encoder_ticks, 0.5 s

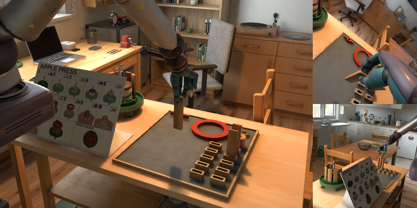R joints 78 51 44 100 -17 13 -37, 488 -313 233, 0 0 -100, 100 -2 0, 8, tips 15 35 125, 24 58 125, 6 58 125, -10 41 64, -22 39 58. Torso joints 840. Base. Camera -425 -663 651, 82 39 -41, 43 -90 1
2934,2634,2544,3186,1852,2199,1622,8,15,35,125,24,58,125,6,58,125,-10,41,64,-22,39,58,840,0,0,2048

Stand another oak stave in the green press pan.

2890,2575,2526,3256,1871,2152,1669,4,15,38,124,23,57,125,6,56,125,-10,41,64,-21,39,58,840,0,0,2048
